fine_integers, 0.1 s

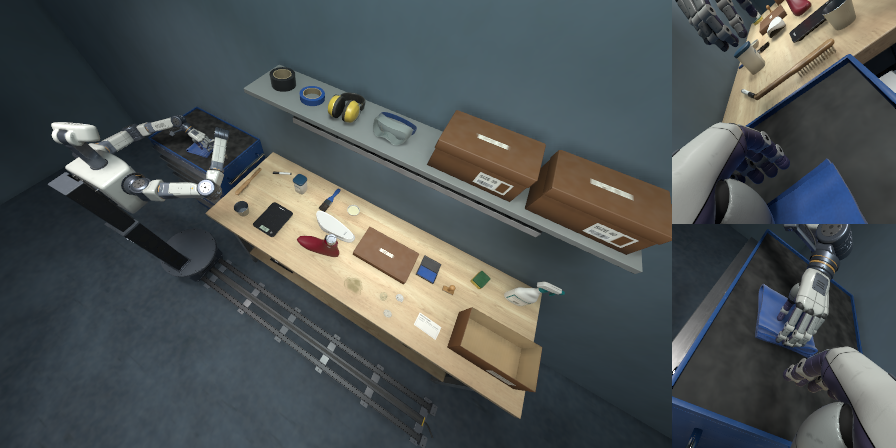R 523 -312 213, 0 0 -100, 25 97 0, 96, tips 15 -12 123, 21 103 125, 4 106 125, -12 107 122, -27 102 104. L 572 -72 98, 1 -21 -98, -4 98 -21, 64, tips 15 -7 124, 21 -86 125, 4 -86 126, -12 -87 122, -28 -89 109. Base. Camera -183 -1455 1342, 46 20 -87, 46 -88 5
52264,-31228,21345,3964,31162,33,9600,1482,-1186,12309,2093,10268,12521,434,10594,12488,-1245,10697,12184,-2730,10154,10374,57203,-7232,9766,-640,31212,-3267,6429,1485,-684,12427,2091,-8584,12545,381,-8642,12557,-1246,-8671,12160,-2752,-8879,10936,0,0,0

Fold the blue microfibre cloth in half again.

52281,-31219,21338,3964,31164,34,9600,1485,-1211,12301,2123,10627,12368,439,10613,12484,-1240,10717,12178,-2774,10410,10211,57464,-7600,9665,-646,31205,-3269,6422,1487,-696,12427,2087,-8602,12544,385,-8661,12560,-1243,-8689,12160,-2741,-8880,10945,0,-11,0
